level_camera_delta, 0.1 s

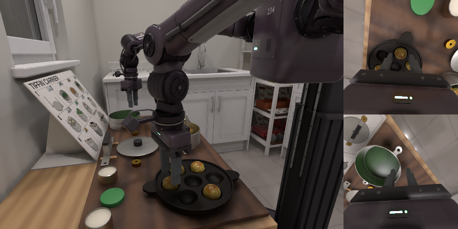R -196 241 914, 0 100 0, 43 0 90, 30. L -8 271 384, 0 100 0, -45 0 89, 45. Base. Camera 1115, -1 31 95, 100 2 0

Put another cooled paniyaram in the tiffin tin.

R500500500 L500514499500500500500 B500500500
